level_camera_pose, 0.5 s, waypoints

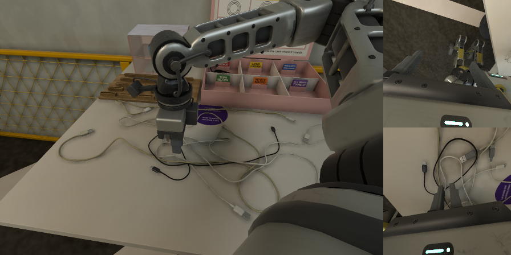R -33 317 291, 0 100 0, 12 0 99, 13. L -377 -49 -146, 0 100 0, 77 0 64, 110. Base. Head -40 42. Camera 363, 0 67 74, 100 0 0
R492579323500600500512500599013 L406488213500600500577500564110 B500500500 E500500

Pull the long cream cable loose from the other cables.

R488587323499600500511500599013
